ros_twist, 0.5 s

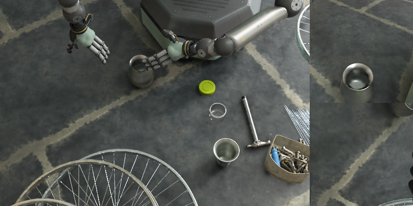R 520 -354 314, 0 0 -100, 0 100 0, 126, tips 0 -75 145, 23 74 147, 0 74 147, -23 74 147. L 411 -114 272, -16 -89 -42, -98 17 0, 126, tips 0 89 137, 23 -87 139, 0 -87 139, -23 -87 139. Camera 1377 206 1587, -47 -17 -86, -25 97 -6

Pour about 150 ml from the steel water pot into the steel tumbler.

right_twist: {linear: {x: 0.000, y: 0.001, z: -0.092}, angular: {x: 0.00, y: 0.00, z: 0.00}}
right_gripper: {position: 0.126}
right_thumb: {thumb_x: 0.000, thumb_y: 0.000, thumb_z: 0.000}
right_index: {index_x: 0.000, index_y: 0.000, index_z: 0.000}
right_middle: {middle_x: 0.000, middle_y: 0.000, middle_z: 0.000}
right_ring: {ring_x: 0.000, ring_y: 0.000, ring_z: 0.000}
left_twist: {linear: {x: 0.000, y: 0.001, z: -0.091}, angular: {x: 0.00, y: 0.00, z: 0.00}}
left_gripper: {position: 0.126}
left_thumb: {thumb_x: 0.000, thumb_y: 0.000, thumb_z: 0.000}
left_index: {index_x: 0.000, index_y: 0.000, index_z: 0.000}
left_middle: {middle_x: 0.000, middle_y: 0.000, middle_z: 0.000}
left_ring: {ring_x: 0.000, ring_y: 0.000, ring_z: 0.000}
